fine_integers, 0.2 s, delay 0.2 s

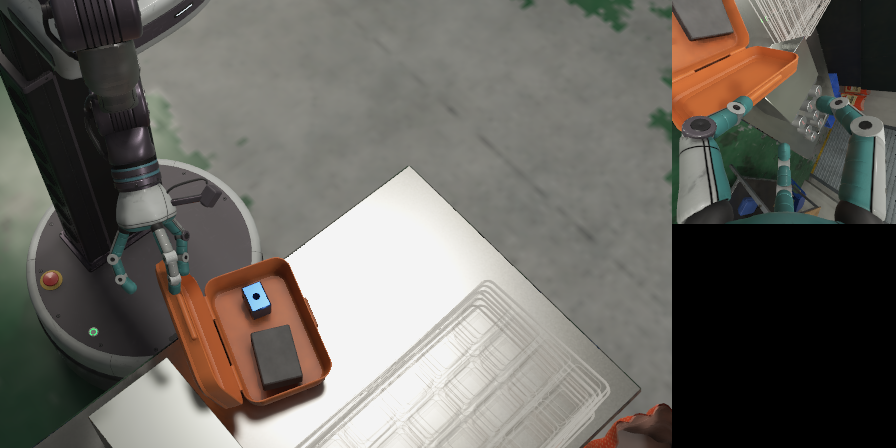R 424 -163 240, 68 -31 -66, 15 -83 54, 70, tips 0 -41 123, 36 21 123, -36 21 123. Camera 943 -397 1417, -33 34 -88, 66 75 5
42408,-16317,24029,24557,4723,9207,6978,0,-4128,12308,3611,2085,12255,-3620,2090,12273

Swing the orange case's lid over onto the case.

42602,-15630,21782,24223,4941,9576,7001,0,-4151,12310,3636,2111,12256,-3646,2117,12275
